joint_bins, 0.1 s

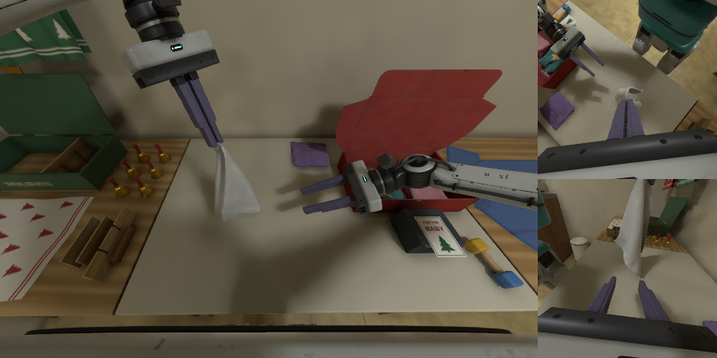R joints 81 62 -108 103 -26 41 -96, 422 -106 132, 1 88 -47, 100 -1 0, 51. L joints 109 33 -90 83 125 -98 -76, 445 112 323, -23 -26 -94, -76 65 0, 4. Torso joints 346. Base. Head 0 50. Camera 147 0 551, 64 0 -77, 0 -100 0

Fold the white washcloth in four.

128 128 128 128 128 128 128 102 128 130 129 132 130 128 131 0 128 128 128 128 128 128
